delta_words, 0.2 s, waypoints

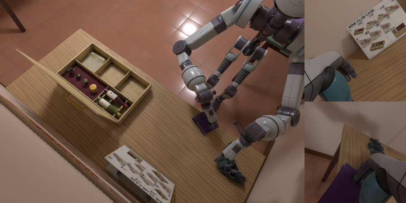R 511 1356 454, 0 100 -1, 51 -1 -86, 58, tips 22 20 153, 30 98 154, 6 98 154. L 508 1172 179, -5 100 -6, 65 8 75, 75, tips 21 -10 153, 30 -105 155, 5 -106 154. Base. Camera 2197, 7 91 40, 100 -8 0

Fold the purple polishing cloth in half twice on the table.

R down 3 away 5 ccw 4 open 2t499498501i500499501m500500500 L right 0 open 1t500500500i500500500m500500500 B500500500
